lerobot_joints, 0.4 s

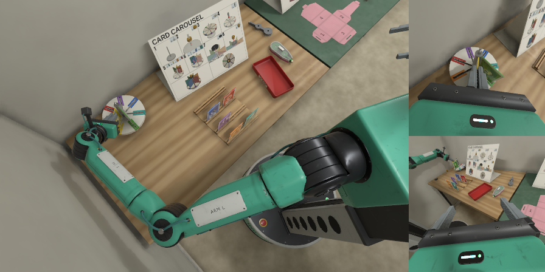R joints -14 39 35 125 -69 85 -48, 400 -342 1037, 35 87 -35, 92 -39 -5, 110. L joints -11 66 20 67 -69 62 -68, 518 744 897, 70 -34 -63, -44 -90 0, 2. Torso joints 655. Base. Camera 45 526 1767, 31 -10 -95, -32 -95 0
{"right_j1.pos": -14.1, "right_j2.pos": 38.8, "right_j3.pos": 34.6, "right_j4.pos": 125.4, "right_j5.pos": -68.9, "right_j6.pos": 84.5, "right_j7.pos": -47.8, "right_grip.pos": 100, "left_j1.pos": -10.7, "left_j2.pos": 65.5, "left_j3.pos": 19.9, "left_j4.pos": 66.6, "left_j5.pos": -68.9, "left_j6.pos": 62.3, "left_j7.pos": -68.5, "left_grip.pos": 2, "t1.pos": 654.8, "forward.pos": 0.0, "left.pos": 0.0, "turn_left.pos": 0.0}

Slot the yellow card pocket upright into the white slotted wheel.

{"right_j1.pos": -14.1, "right_j2.pos": 38.8, "right_j3.pos": 34.6, "right_j4.pos": 125.4, "right_j5.pos": -68.9, "right_j6.pos": 84.5, "right_j7.pos": -47.8, "right_grip.pos": 100, "left_j1.pos": -10.0, "left_j2.pos": 65.0, "left_j3.pos": 19.0, "left_j4.pos": 65.9, "left_j5.pos": -69.0, "left_j6.pos": 62.1, "left_j7.pos": -69.2, "left_grip.pos": 0, "t1.pos": 654.9, "forward.pos": 0.0, "left.pos": 0.0, "turn_left.pos": 0.0}
